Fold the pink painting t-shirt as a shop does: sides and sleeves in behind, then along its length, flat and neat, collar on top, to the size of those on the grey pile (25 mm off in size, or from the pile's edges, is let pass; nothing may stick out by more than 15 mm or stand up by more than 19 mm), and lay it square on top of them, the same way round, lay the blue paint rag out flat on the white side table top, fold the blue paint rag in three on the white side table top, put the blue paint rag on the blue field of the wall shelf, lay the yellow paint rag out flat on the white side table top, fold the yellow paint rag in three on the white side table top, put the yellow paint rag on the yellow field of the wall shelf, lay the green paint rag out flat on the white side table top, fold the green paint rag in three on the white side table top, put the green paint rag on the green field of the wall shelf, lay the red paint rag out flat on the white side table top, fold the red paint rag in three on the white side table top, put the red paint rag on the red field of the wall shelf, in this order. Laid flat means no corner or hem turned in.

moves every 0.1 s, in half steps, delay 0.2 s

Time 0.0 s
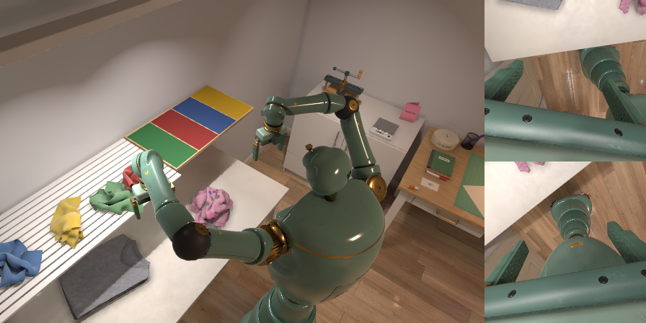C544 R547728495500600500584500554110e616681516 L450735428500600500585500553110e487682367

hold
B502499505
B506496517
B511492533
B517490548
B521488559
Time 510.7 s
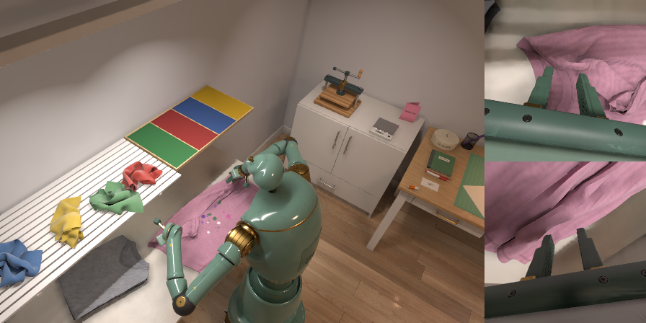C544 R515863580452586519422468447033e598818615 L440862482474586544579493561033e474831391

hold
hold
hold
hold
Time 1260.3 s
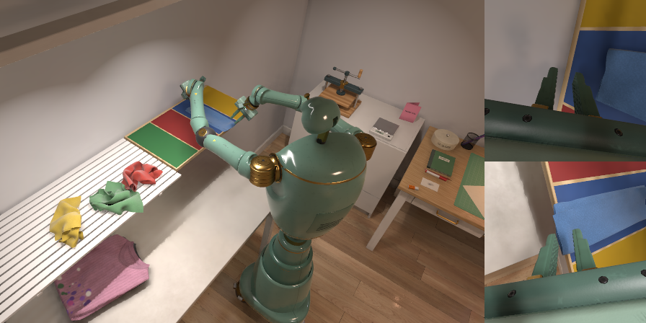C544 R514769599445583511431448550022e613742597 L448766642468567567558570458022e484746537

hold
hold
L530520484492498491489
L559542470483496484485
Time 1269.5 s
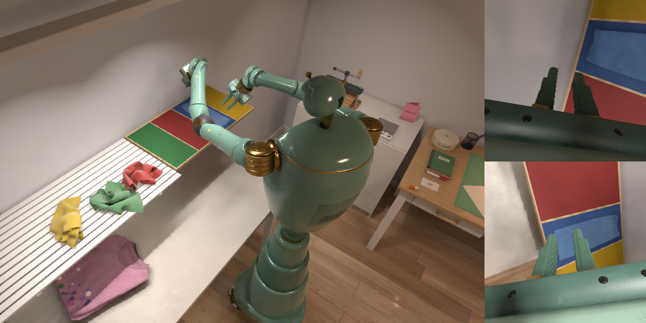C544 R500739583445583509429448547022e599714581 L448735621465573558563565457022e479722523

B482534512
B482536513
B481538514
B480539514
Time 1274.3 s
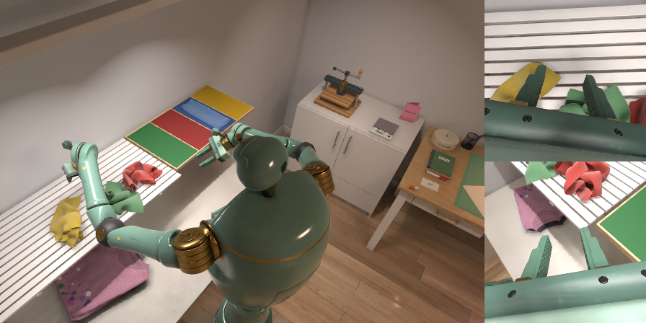C544 R479758511421557478464486592041e591745519 L363757477458587527573515567056e419737405

R538512523483512506500 L497516476504478488500
R526508515489508505500 L497510483505486492500
R514504508 L498504489502492496500
L500500496500498500504
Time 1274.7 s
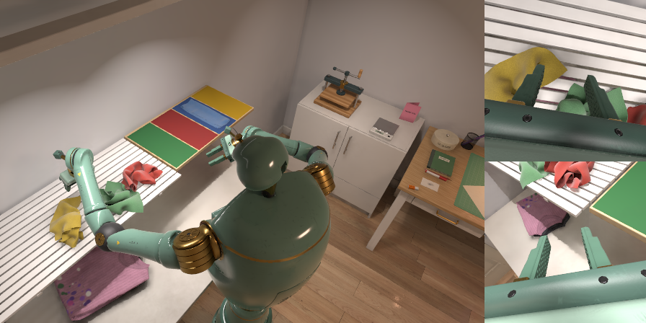C544 R489761517416550478475499597044e605747516 L362761471463590524559503580056e419739402

L500500500500500500500
L500500500500500500497
hold
hold
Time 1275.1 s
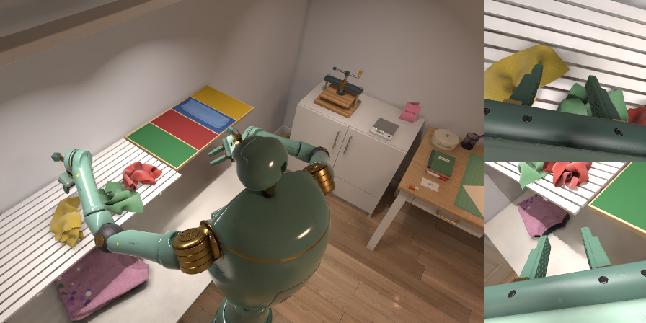C544 R489761517416550478475500597044e606747515 L362761471463590524558503581057e419739402

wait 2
R499500498
L498500497
R499500498 L498502497
R499500498
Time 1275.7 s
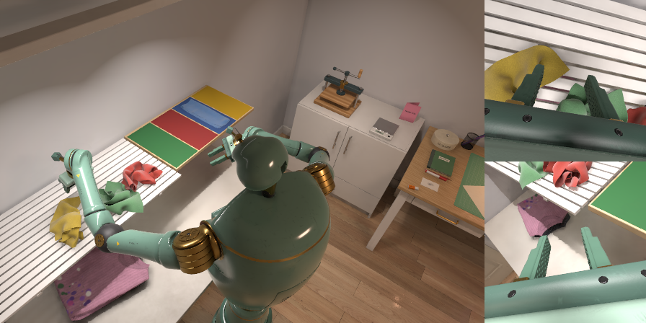C544 R489761517416550478475500597044e605747515 L362761471463590524559503581057e419739402

hold
hold
L500510504499500498503
L500524507496500498495
L497544511493500497500
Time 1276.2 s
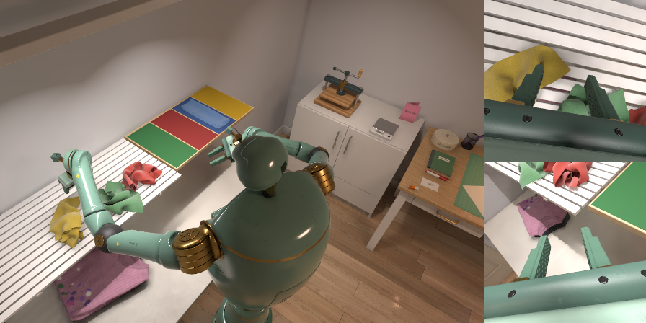C544 R489762517416550478475500597044e605747515 L362761470463590524559503581058e419739402

L495560515492500495500
L495566515494500494500
L496564512496500498500
L497552507
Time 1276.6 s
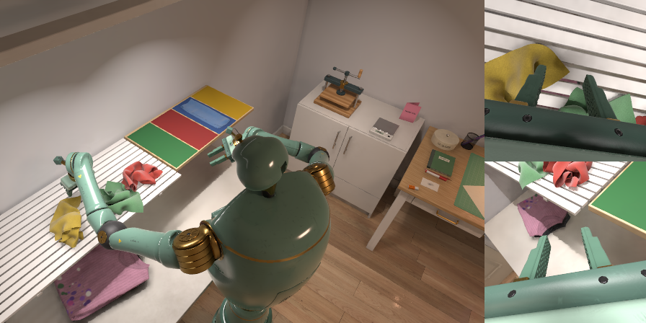C544 R489762517416550478475500597044e605747515 L361771473466592520559505581052e420740406

L498536501500500500503
L500518500
hold
L503506501500500500495
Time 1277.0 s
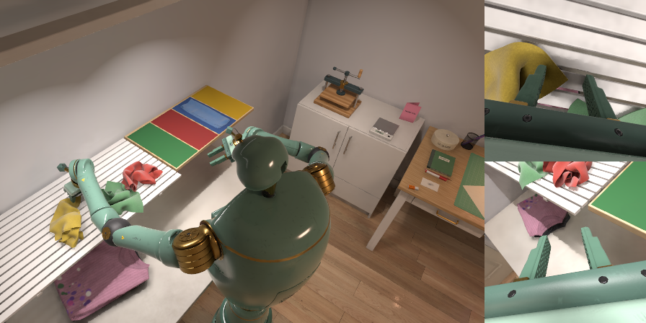C544 R489762517416550478475500597044e605747515 L360782475467593518559505581052e422741409

hold
hold
hold
hold
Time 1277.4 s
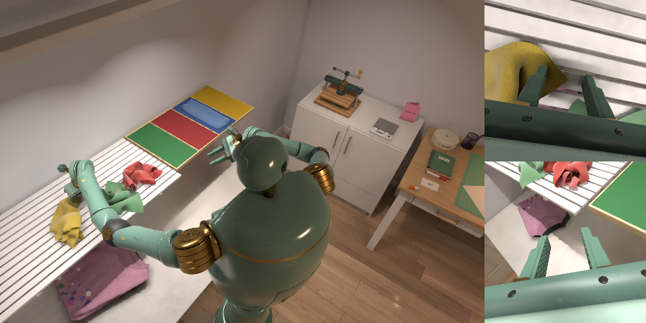C544 R489762517416550478475500597044e605747515 L360782475467593518559505581049e422741408

L499508494497500499493
L497508488496500500487
L492508484
L491508482498500501492
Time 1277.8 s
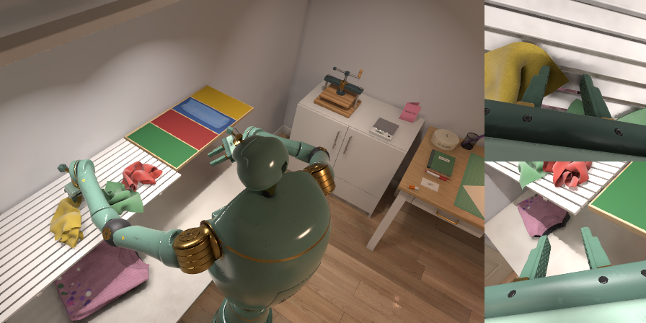C544 R489762517416550478475500597044e605747515 L361782475467593518559505581037e422741408

L490508480
L489508483497500499493
L490508485
L491508489498500501490
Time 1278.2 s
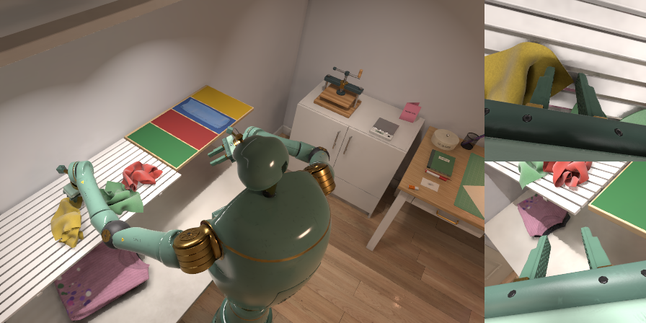C544 R489761517416550478475500597044e605747515 L359782473467593518559505581023e422742407

L492508486498500501490
L494508490497500499495
L494508490
L496508493500500500495
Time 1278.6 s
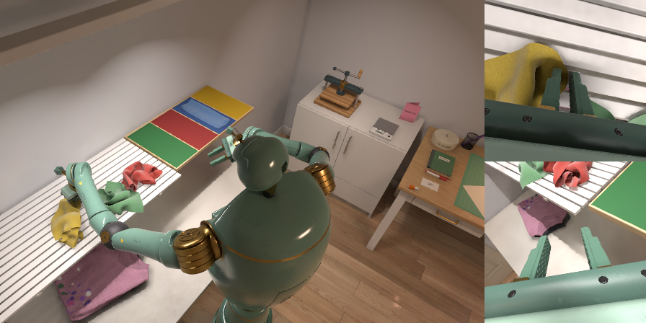C544 R489761517416550478475500597044e605747515 L358782470466593517559506581006e421742406

L496506493
L497502495
L499484494
L500464493
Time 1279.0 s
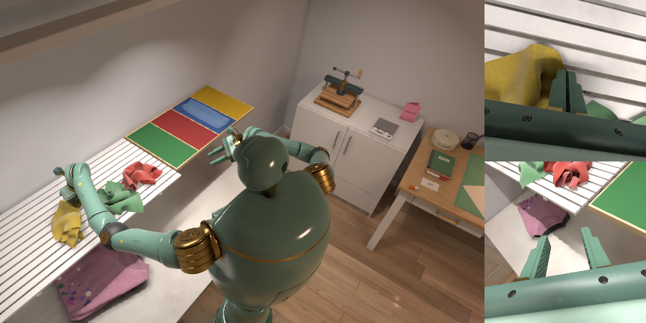C544 R489762517416550478475500597044e605747515 L358782470466593517559506580002e421742405

L501468494
hold
hold
hold
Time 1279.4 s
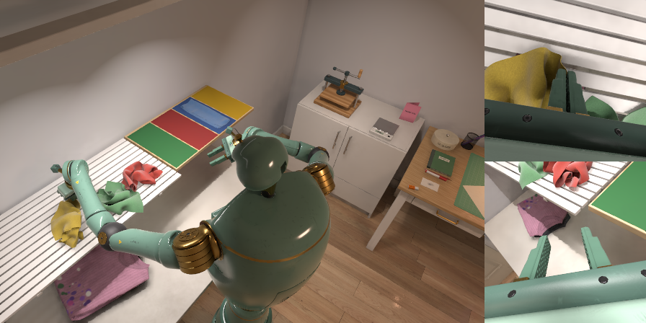C544 R489761517416550478475500597044e605747515 L358777469467593517559506581002e420741404

L499486494
L498468485
L492450476e485480483
L489440471501500497500
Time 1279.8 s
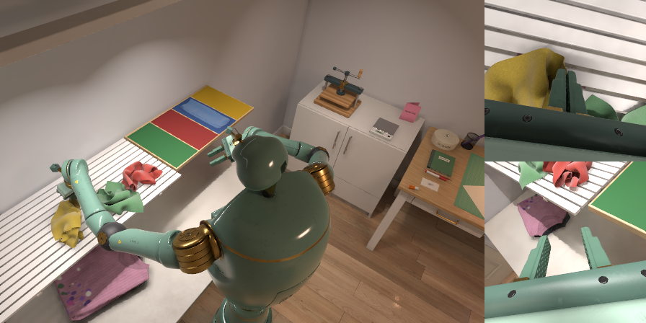C544 R489762517416550478475500597044e605747515 L357775468466593517559506581002e420741404

L489432467
L490434469
L492432468
L495430465
